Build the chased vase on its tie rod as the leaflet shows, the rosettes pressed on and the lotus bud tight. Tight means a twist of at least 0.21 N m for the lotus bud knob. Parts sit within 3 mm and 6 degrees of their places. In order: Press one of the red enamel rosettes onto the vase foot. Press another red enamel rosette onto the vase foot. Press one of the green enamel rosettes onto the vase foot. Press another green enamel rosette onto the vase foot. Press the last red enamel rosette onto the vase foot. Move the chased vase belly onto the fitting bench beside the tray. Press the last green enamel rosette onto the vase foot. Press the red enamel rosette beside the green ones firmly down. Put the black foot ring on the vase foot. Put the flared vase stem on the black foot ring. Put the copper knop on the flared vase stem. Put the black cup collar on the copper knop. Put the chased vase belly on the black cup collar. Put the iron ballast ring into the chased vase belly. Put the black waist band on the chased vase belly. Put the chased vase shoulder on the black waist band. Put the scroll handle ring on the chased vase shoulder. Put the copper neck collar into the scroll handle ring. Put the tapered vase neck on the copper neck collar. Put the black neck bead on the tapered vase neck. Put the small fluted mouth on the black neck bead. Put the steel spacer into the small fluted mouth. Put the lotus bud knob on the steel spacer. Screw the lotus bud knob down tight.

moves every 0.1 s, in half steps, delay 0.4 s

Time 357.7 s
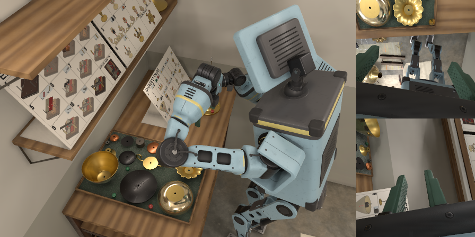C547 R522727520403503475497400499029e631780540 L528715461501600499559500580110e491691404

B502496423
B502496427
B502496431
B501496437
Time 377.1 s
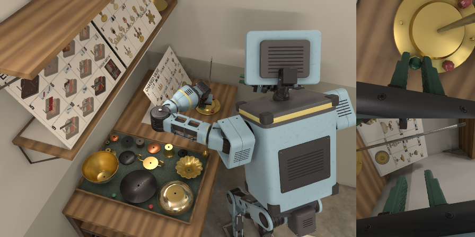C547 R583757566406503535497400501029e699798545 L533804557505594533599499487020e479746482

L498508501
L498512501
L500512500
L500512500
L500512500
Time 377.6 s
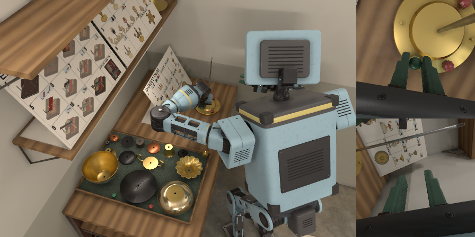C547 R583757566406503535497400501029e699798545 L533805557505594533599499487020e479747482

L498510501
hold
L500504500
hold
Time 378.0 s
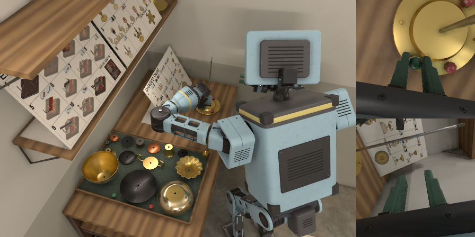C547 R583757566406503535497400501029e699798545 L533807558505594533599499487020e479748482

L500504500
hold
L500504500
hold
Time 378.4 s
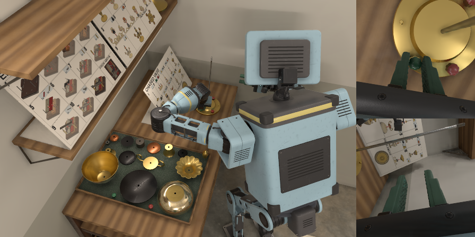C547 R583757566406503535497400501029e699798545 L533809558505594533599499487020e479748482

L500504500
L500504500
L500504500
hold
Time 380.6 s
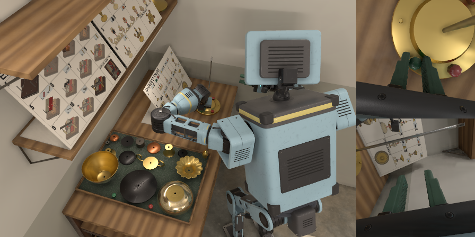C547 R583757566406503535497400501029e699798545 L533811558505594533599499487020e479749482

L499512498
hold
hold
hold
hold
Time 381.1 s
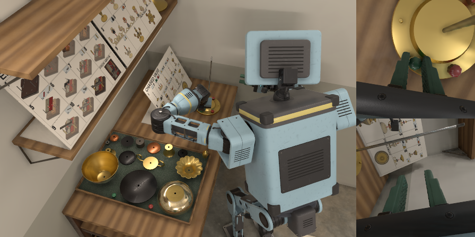C547 R584757566406503535497400501029e699798545 L533811558505594534599499488020e479750482

L500508500
L500504500
L500502500
L500500500
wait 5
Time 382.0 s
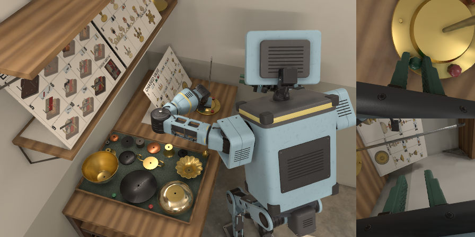C547 R583757566406503535497400501029e699798545 L533811558505594533599499487020e479750482

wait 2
L500500500
L500498500
L500496500
L500492500
L500488500
L498488501
L498490501
L500490500
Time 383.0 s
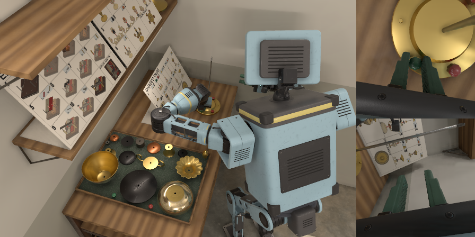C547 R583757566406503535497400501029e699798545 L533810558505594533599499487020e479749482

L500492500
hold
L500498500
hold
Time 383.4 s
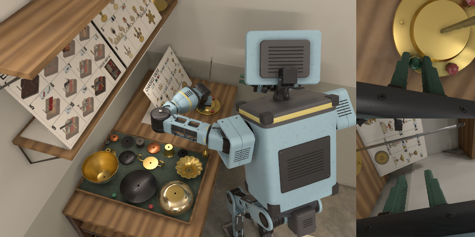C547 R583757566406503535497400501029e699798545 L533808558505594533599499487020e479748482

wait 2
L501502502
L501506502
L500508500
L500508500
L500508500
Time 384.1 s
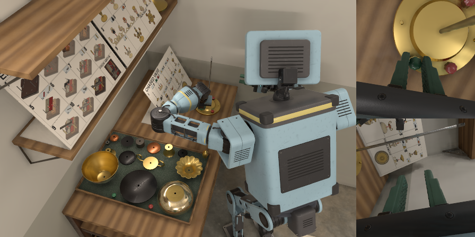C547 R583757566406503535497400501029e699798545 L533807558505594533599499487020e479748482

L501506502
L500504500
hold
L500504500
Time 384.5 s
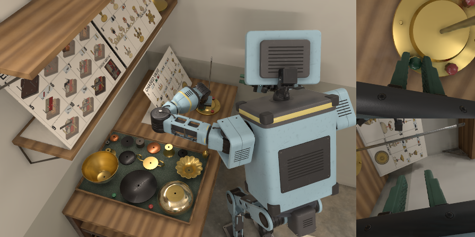C547 R583757566406503535497400501029e699798545 L533809558505594533599499487020e479749482

L500504500
L500504500
L500500500
hold
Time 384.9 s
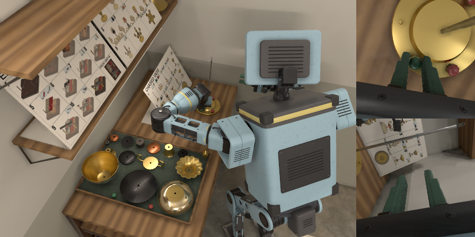C547 R583757566406503535497400501029e699798545 L533809558505594533599499487020e479749482

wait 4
L500504500
L500506500
L500508500
L500512500
L499514498
hold
L500506500
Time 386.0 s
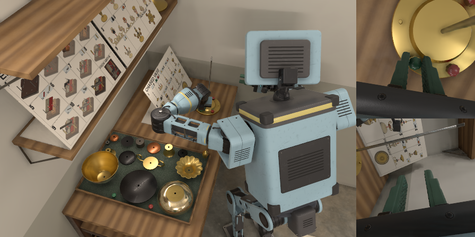C547 R584757566406503535497400501029e699798545 L533810558505594533599499487020e479749482

hold
hold
hold
hold
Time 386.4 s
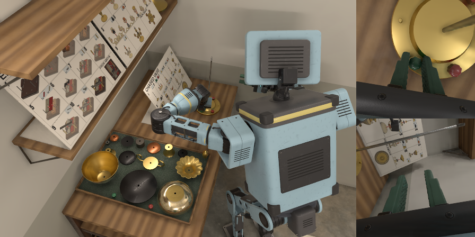C547 R583757566406503535497400501029e699798545 L533811558506594534599499487020e479750482

L500508500
L500510500
L500512500
L500514500
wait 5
L500510500
L500506500
L501502502
L501500502
hold
hold
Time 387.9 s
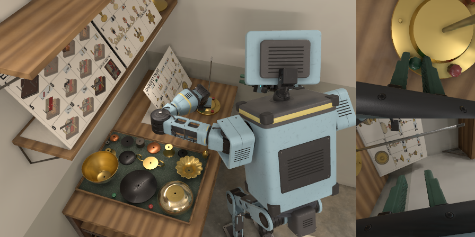C547 R584757566406503535497400501029e699798545 L533811558506594534599499487020e479750481

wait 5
L500498500
L500492500
L500486500
L500482500500502500500
L502488499500512500500
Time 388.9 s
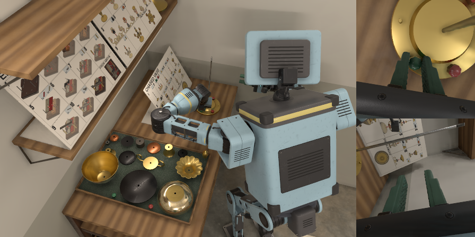C547 R583757566406503535497400501029e699798545 L533811558505594533599499487020e479750482

L503494500500520500500
L501498502500526500500
L500500500500528500500
L502500499500528500500
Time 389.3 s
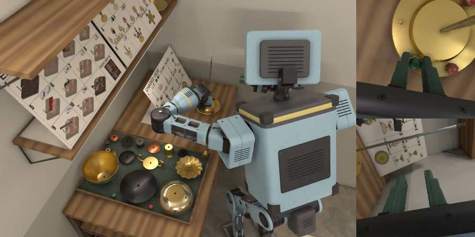C547 R583757566406503535497400501029e699798545 L533808558505594533599499487020e479749482

L502498499500528500500
L500498500500528500500
L498500501500528500500e500492500
L498500501500524500500
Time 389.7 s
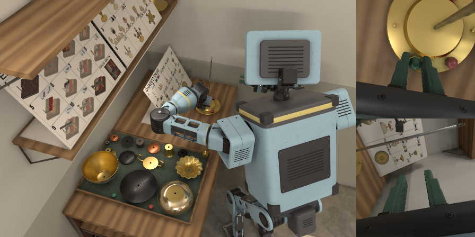C547 R583757566406503535497400501029e699798545 L533807558511594532595499469020e478749481

L500500500500520500500
L500500500500514500500
L500500500500510500500
hold
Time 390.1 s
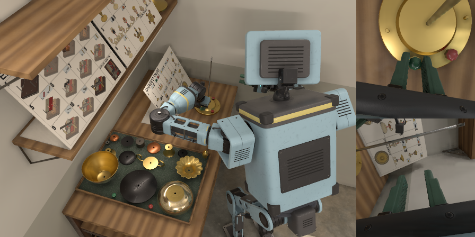C547 R583757566406503535497400501029e699798545 L533807558517594529586499449020e478748480

hold
hold
L500502500
L500504500
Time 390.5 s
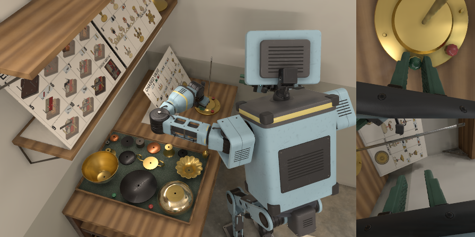C547 R583757566406503535497400501029e699798545 L533807558521594526579499439020e478748480

L500506500
L502508499
L500508497
hold
L500504500
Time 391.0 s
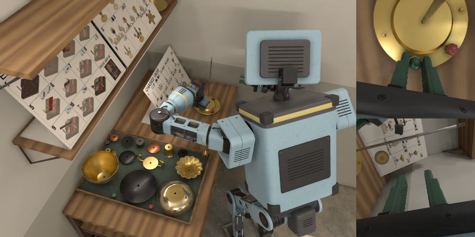C547 R583757566406503535497400501029e699798545 L533808558521594526579499439020e478748480

L500504500
L500504500
hold
L500502500
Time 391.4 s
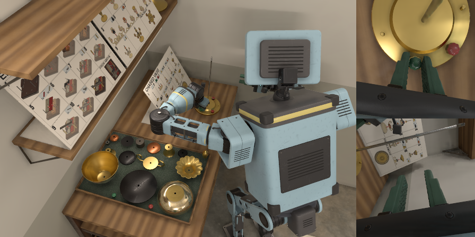C547 R583757566406503535497400501029e699798545 L533809557521594526579499439020e478749480

L500504500
L500504500
L500504500
hold
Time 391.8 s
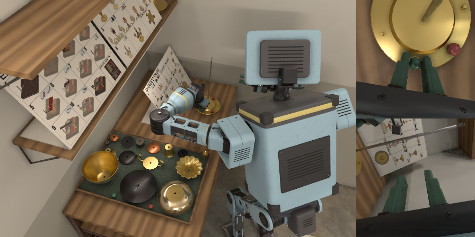C547 R583757566406503535497400501029e699798545 L533810557521594526579499439020e478749480

L500502500
L500504500
hold
L500506500
